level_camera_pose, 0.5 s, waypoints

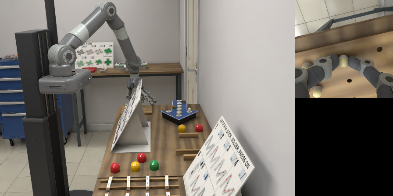R -93 667 2186, 4 100 -1, 96 -5 -28, 12, tips 0 -20 175, 30 118 163, 0 16 177, -30 117 163. Base. Camera 700, -1 28 96, 100 3 0
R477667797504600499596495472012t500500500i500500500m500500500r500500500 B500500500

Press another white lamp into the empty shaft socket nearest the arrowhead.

R487654792505600499596495473000t500512496i500486510m500482493r500485510
